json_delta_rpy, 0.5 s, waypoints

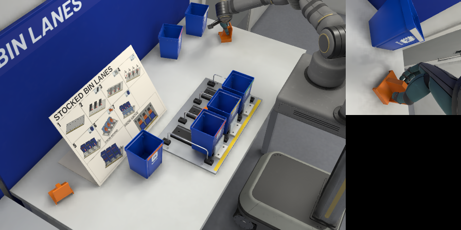R 566 -245 48, -27 -22 -94, 63 -78 0, 32, tips 13 17 104, 18 61 105, 3 62 105. Base. Camera -32 1212 1159, 35 -57 -74, -86 -52 -1

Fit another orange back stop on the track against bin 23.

{"arm": {"position": {"x": -0.3, "y": -0.2, "z": -0.1}, "grip": 0.25, "thumb": {"thumb_x": 0.1, "thumb_y": 6.9, "thumb_z": 0.0}, "index": {"index_x": -0.7, "index_y": -6.5, "index_z": 0.0}, "middle": {"middle_x": 0.0, "middle_y": -8.2, "middle_z": 0.1}}}
